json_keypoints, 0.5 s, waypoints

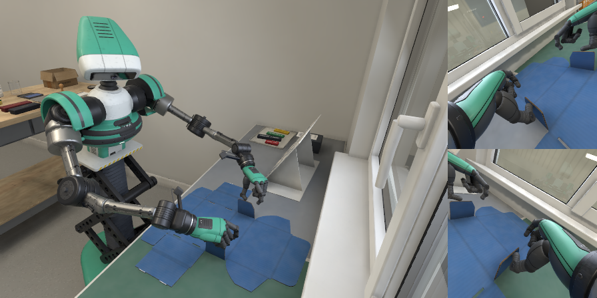R 708 -198 77, 18 37 -91, 85 40 33, 30, tips 24 18 110, 15 82 113, 6 43 74, -10 40 66, -21 39 59. L 708 30 75, 17 -37 -91, -85 41 -33, 30, tips 24 -18 110, 15 -82 113, 6 -44 74, -10 -41 66, -21 -39 59. Base. Camera 1005 -782 710, -42 80 -44, 88 48 3
{"right": {"points": [686.9, -242.6, 185.8, 687.2, -207.9, 68.3, 729.7, -188.1, 84.8], "thumb": [23.8, 18.2, 109.7], "index": [15.5, 82.3, 113.1], "middle": [6.1, 43.5, 74.2], "ring": [-9.9, 40.3, 65.7], "little": [-21.0, 39.3, 59.5]}, "left": {"points": [687.3, 75.0, 184.6, 686.4, 40.4, 67.1, 728.8, 19.8, 83.4], "thumb": [24.2, -18.2, 109.8], "index": [15.1, -82.4, 113.0], "middle": [6.2, -43.8, 74.0], "ring": [-9.7, -40.5, 65.7], "little": [-21.0, -38.7, 59.3]}, "base": [0.0, 0.0, 0.000]}

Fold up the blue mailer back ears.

{"right": {"points": [687.3, -179.9, 148.6, 684.5, -145.2, 30.2, 733.9, -122.9, 49.5], "thumb": [20.2, 9.7, 112.6], "index": [15.5, 82.3, 113.0], "middle": [5.7, 43.0, 74.4], "ring": [-10.0, 40.3, 65.4], "little": [-21.6, 39.3, 59.3]}, "left": {"points": [687.8, 13.9, 147.5, 684.2, -20.4, 28.9, 733.7, -43.4, 48.2], "thumb": [20.8, -9.7, 112.9], "index": [14.4, -82.6, 112.9], "middle": [5.8, -42.9, 74.4], "ring": [-9.9, -39.9, 66.0], "little": [-20.7, -38.6, 59.4]}, "base": [-0.1, -0.1, 0.000]}
